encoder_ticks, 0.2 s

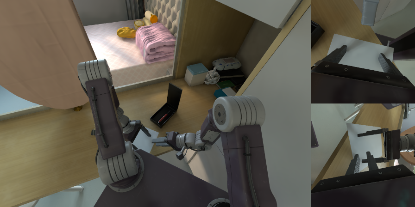R joints -30 49 131 110 52 -90, 259 150 75, -14 77 -62, -11 61 79, 24. L joints 44 48 136 54 30 -6, 245 220 18, 2 -54 -84, -100 -4 0, 104. Torso joints 618. Camera 9 34 763, 56 27 -78, 43 -90 0
1708,2603,3539,3296,2637,1027,24,2552,2597,3596,2657,2393,1975,104,618

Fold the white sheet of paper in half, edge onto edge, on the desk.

1707,2602,3539,3296,2637,1028,24,2592,2597,3608,2715,2383,1954,104,618
